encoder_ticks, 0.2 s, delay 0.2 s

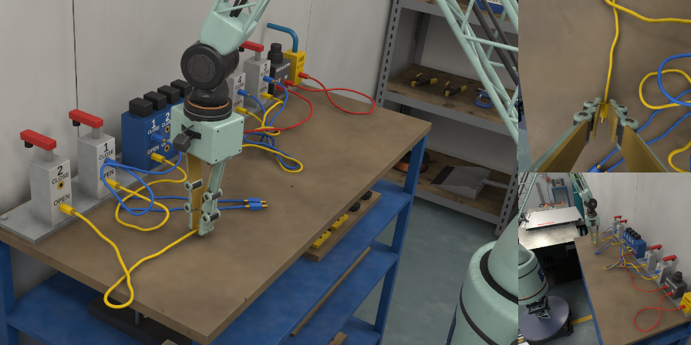R joints -13 34 122 0 24 114, 647 147 39, 0 0 -100, 98 -18 0, 15. Torso joints 128. Base. Camera -28 1145 823, 42 -77 -48, -85 -52 9
1895,2436,3437,2044,2318,3347,15,128,0,0,2048

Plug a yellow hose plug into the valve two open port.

1934,2383,3381,2047,2428,3048,0,128,0,0,2048
